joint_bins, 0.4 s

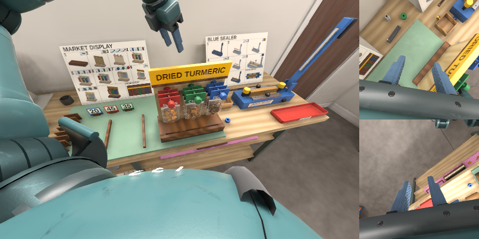R joints 130 70 -96 108 -66 115 32, 357 -346 332, 0 0 -100, -18 98 0, 34. L joints 131 53 -108 99 104 -78 20, 514 246 333, 42 -13 -90, -41 -91 -6, 54. Torso joints 352. Base. Head 25 49. Camera 100 33 476, 59 27 -76, 42 -91 0

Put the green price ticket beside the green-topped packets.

127 129 128 129 127 127 128 78 129 141 114 130 91 144 174 170 130 128 128 128 128 128
